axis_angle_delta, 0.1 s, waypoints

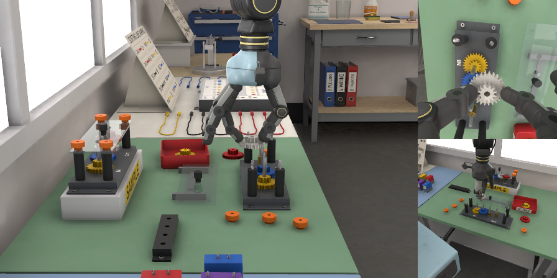R 568 132 136, 1 2 -100, 95 31 2, 31, tips 0 -25 176, 30 94 177, 0 29 178, -30 96 176. Base. Camera 284 1317 462, 29 -92 -27, -95 -30 -1

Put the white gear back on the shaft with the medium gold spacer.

position: 1.8 -4.7 0.0; rotation: -0.19 -0.04 -0.98 2.0; gripper: 1.6; thumb: 0.0 0.8 -0.3; index: 0.0 0.0 0.0; middle: 0.0 -1.4 -0.5; ring: 0.0 0.0 0.0
base: 0.0 0.0 0.0
